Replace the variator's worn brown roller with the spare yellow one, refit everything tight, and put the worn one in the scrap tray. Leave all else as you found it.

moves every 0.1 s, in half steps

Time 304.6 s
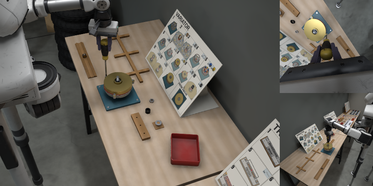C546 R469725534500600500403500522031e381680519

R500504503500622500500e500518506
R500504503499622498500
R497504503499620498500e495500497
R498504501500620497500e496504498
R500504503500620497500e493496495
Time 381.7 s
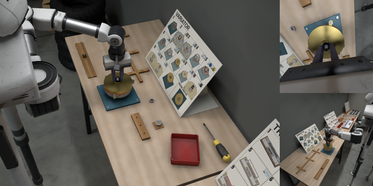C546 R482759524501600500404500473022e393684526

R500500500500500500521
hold
hold
hold
R500500500
hold
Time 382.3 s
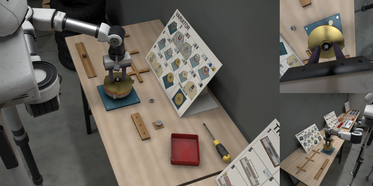C546 R482759524501600500404501473043e393684526

R500492500
R501480502e499496498
R503468497e503492497
R511460491500502500500
R526464475500504500500
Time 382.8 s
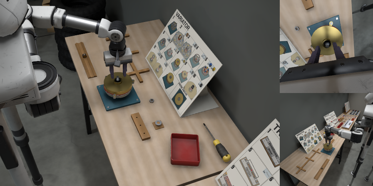C546 R484752523501600500404501473043e393682526

R546478458501504502500
R562498441500506500500
R572516430500508500500
R576530423500510500500
R579536421500510500500
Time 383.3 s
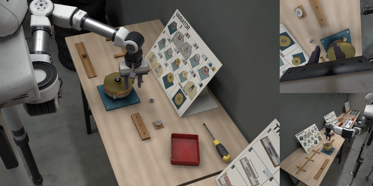C546 R501754505500600500402500480043e413680530

R581540422499508498500
R578542425499508498500e610528505
R573540429500510500500e609530498
R568534435500510500500
R559528443
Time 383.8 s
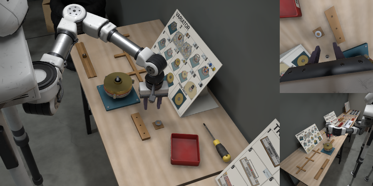C546 R521764487500600500401500488043e442686531

R549524455500504497500
R535522470500504497500
R520518483
R508512493500502500500
R502506499
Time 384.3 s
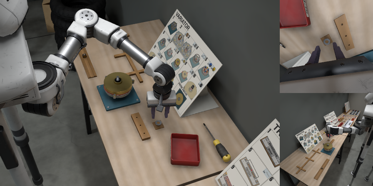C546 R527769481500600500400500491043e453689529

hold
hold
hold
R497516503
R495532504
R497544503
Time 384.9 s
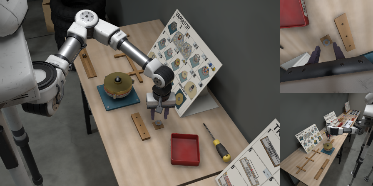C546 R527772481500600500400500491043e453691529

R499544498
R502534499
R500520500
hold
hold
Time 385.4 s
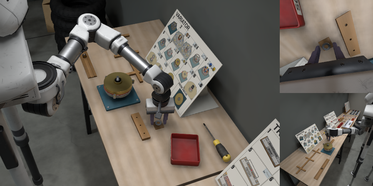C546 R527780481500600500400500491043e455695529

R500500500
hold
R500500500500500500460
R500500500500500500460
R500500500500500500460
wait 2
R500500500500500500470
R500498500
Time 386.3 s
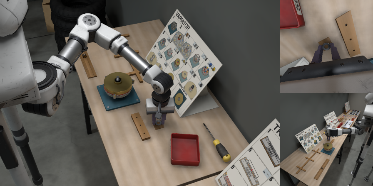C546 R527780481500600500400500491027e455695529

R499488498
R497472500
R492452507
R486440515
R468446533
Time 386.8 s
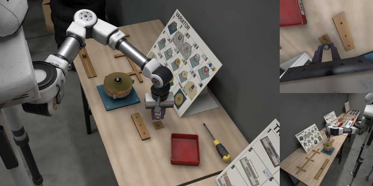C546 R525771483501600500400501491027e451689529

R450456552
R431460567e400482516
R422460575
R422458578
R424456577
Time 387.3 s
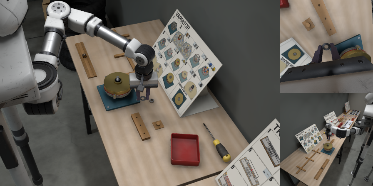C546 R508759500501600500400501491027e425683532

R422456575
R421460574
R424470568
R433482563
R447494552
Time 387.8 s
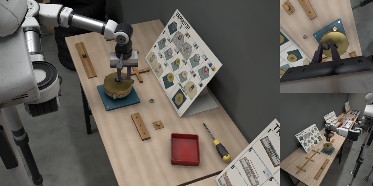C546 R488750519501600500400501491027e399680527

R460500540
R476506524
R488510510e489512499
R497508503
hold
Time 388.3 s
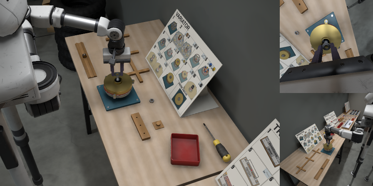C546 R482751524500600500400500491027e392682525

hold
R503508497
R503514497
R503516497
R502514499
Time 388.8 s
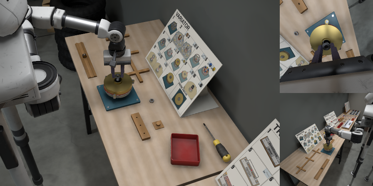C546 R482754524500600500400500491027e393682526

hold
R500504500
R501502502
hold
R503500500
R503500497
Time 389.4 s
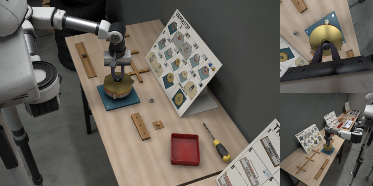C546 R482755524500600500400500491027e393683526

hold
R500500497
R499500498
R497500500
R500502500
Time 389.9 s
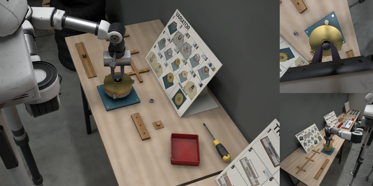C546 R482755524500600500400500491027e393683526

R503506500
hold
hold
hold
R500508500
R501514502
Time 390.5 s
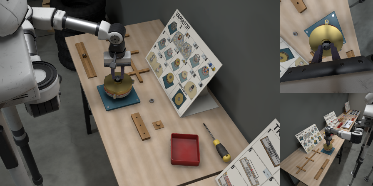C546 R482756524500600500400500491027e393683526

R500514500
R500510500
R500506500
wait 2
R500500500500500500515
R500500500500500500511
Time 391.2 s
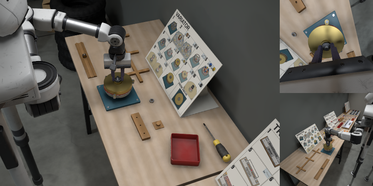C546 R482758524500600500400500491027e393685527

hold
hold
hold
hold
R500492500
R500476500
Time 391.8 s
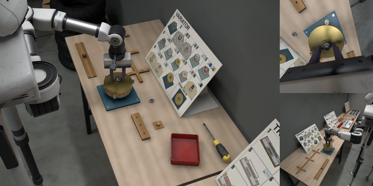C546 R482757524500600500400500491038e393684526

R507464499500498500500
R522458494500494500500
R546468489500490500500
R575488485500482500500
R599514480500476500500
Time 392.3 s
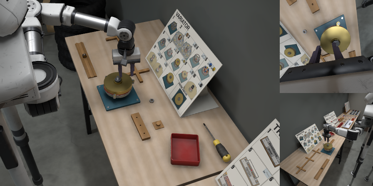C546 R494750522501600500402501480038e402680528

R610534474500474500500
R602552475500474500500
R588568479500474500500e597538514
R568572486500478500500e577544510
R549562489502482499500e555538505
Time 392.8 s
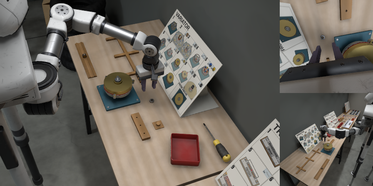C546 R517766516499600500409499459038e430687533

R530546492500488497500e534528502
R515532495500494497500
R504518499
hold
R500502500500500500500
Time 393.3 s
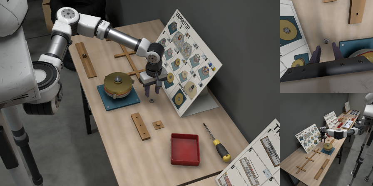C546 R520772515501600500411501455038e434691533

R500500500
hold
R500500500500500500496
hold
R499508498
R499522498
R500534497
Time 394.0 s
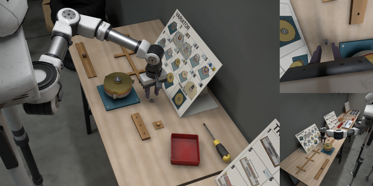C546 R520775515500600500411500455034e435692533

R500542497
R500538497
R502526499
R502514499
hold
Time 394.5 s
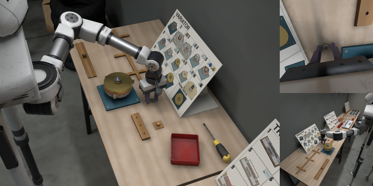C546 R520782515500600500410500455034e436696534

hold
hold
R500500500500500500466
hold
hold
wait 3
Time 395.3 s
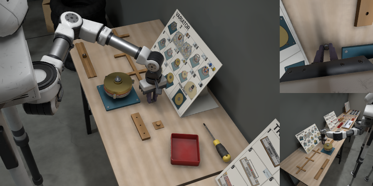C546 R520782515500600500410500455018e436696534

R500492500
R500476500
R495450504500498500500
R491424508500496500500
R472410511500490500500
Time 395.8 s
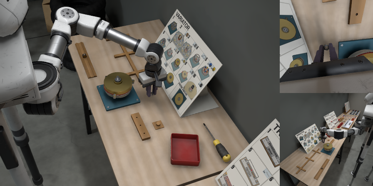C546 R519770516501600500412501453018e434690533

R448412513500478500500
R425422517498468501500
R409428523498464501500
R400440526498466501500e391464478
R398458522498468501500
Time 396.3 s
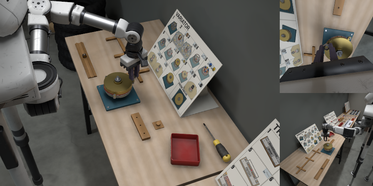C546 R497750521501600500428501430018e411677529

R408478519498472501500
R427492516500478503500
R451504511501484502500
R473510505500492500500
R487510503500496500500
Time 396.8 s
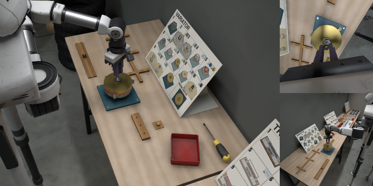C546 R483750524501600500440501420018e394674523

hold
hold
hold
R500510500
R499518498
R499520498
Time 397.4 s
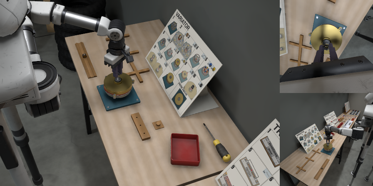C546 R482752524500600501440501420018e394675524

R500518500
R500516500
R498514501
hold
hold
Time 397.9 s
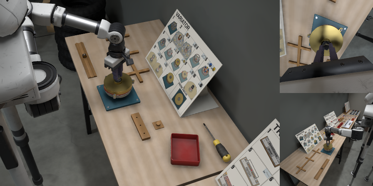C546 R482755524500600501440501420018e394677524

R498506501500548500500
R500506500500596500500
R500506500500618500500e495536510
R500506500500620500500
R500506500500620500500
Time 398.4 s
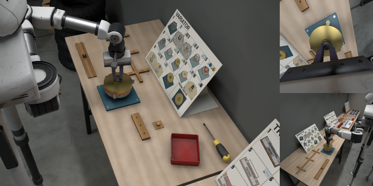C546 R482755524501600500400501495018e393682526

R501506502500620500500
R501506502500620500500
R501506502500620500500
R501506502500620500500
R501506502500622500500e497530505
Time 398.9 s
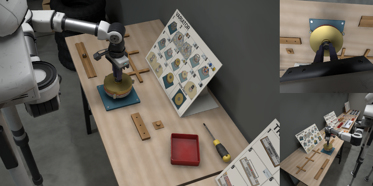C546 R482755524500600500449500586018e392688527

R501506502500622500500
R501506502500620500500
R501506502500620500500
R501506502500620500500
R501506502500620500500
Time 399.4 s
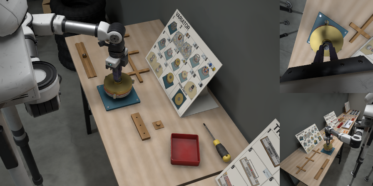C546 R482755524500600500553500585018e392693528

R501506502500620500500
R501506502500620500500
R503506500500622500500e500522503
R503506500500622500500
R503506500500620500500
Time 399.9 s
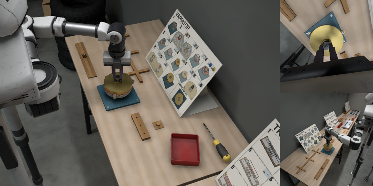C546 R482755524500600500600500492018e392697528

R503506500500620500500
R503506500500620500500
R503506500500620500500
R503506500500612500500
R503506500500572500500
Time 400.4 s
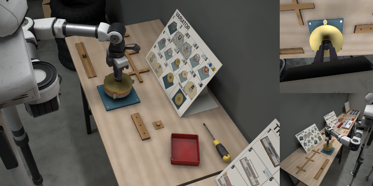C546 R483755524500600500545500410018e392700529

R503506500500528500500
R503506500500506500500
hold
R503506500500500500515
R503506500500500500514
hold
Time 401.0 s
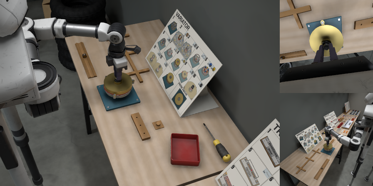C546 R483755524500600500540500408021e392700529

hold
hold
hold
R500498500500492500500
R500498500500452500500e500500500
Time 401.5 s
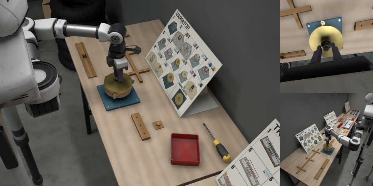C546 R483756524500600500545500411032e393701529

R499498498500408500500
R497500500500386500500
R497500500500382500500
R500500500500380500500
R500500500500380500500
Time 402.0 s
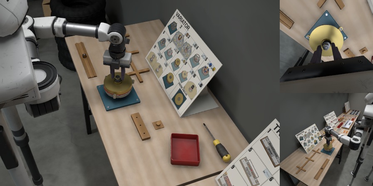C546 R483756524500600500600501494032e392698529

R500500500500382500500e499490498
R499500498500382500500
R499500498500380500500
R498500501500380500500
R500500500500382500500e499488498
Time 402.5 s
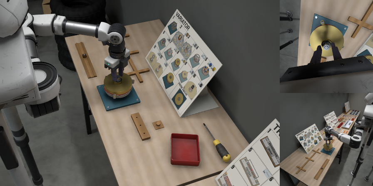C546 R482756524499600500552501586032e392694528

R500500500500382500500
R500500500500382500500
R500500500502380499500
R501500502500380500500
R501500502500382500500e502486499
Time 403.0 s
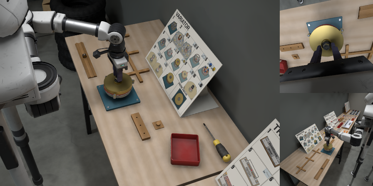C546 R482756524500600499448500585032e392689527

R501500502500382500500
R500500497500382500500
R500500497500380500500
R499502498500380500500
R500500500500382500500
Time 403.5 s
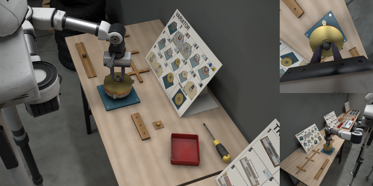C546 R482756524500600500400500493032e393684526

R500498500500382500500e503478495
R500498500500380500500
R500500500500388500500
R500500500500430500500
R500500500500474500500
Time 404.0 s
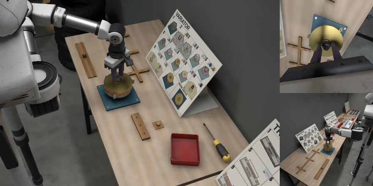C546 R482756524500600500440500420032e394677525

hold
R500500500
R500500500500500500468
hold
hold
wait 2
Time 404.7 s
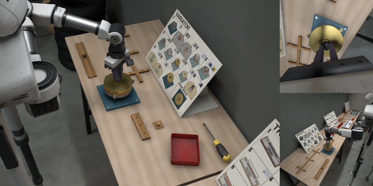C546 R482756524500600500440500420019e394677525

hold
R500500500500508500500
R500500500500548500500
R500502500500592500500
R501502502500614500500
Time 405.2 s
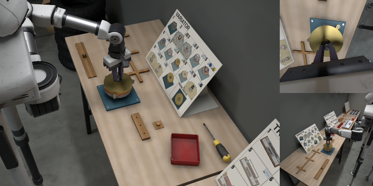C546 R482756524500600500417500444018e394679525

R501502502500620500500e497534508
R501502502500620500500
R501502502500618500500
R503502503500618500500
R503502503500620500500
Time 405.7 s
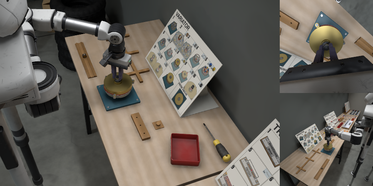C546 R482756524500600500412500548018e393686527

R503502503500620500500
R504502502502620499500
R504502502502620499500
R504502502499618498500
R503502500499618498500
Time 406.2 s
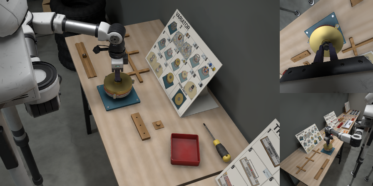C546 R482756524499600500502500600018e392691528

R503502500499620498500e498528504
R503502500500620500500
R503502500500620500500
R503502500499620498500
R502502499499618498500
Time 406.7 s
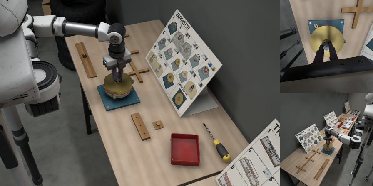C546 R482756524499600500590500544018e392696528

R502502499500618500500
R502502499500620500500
R502502499500620500500
R500502497500618500500
R500502497500618500500e501522502
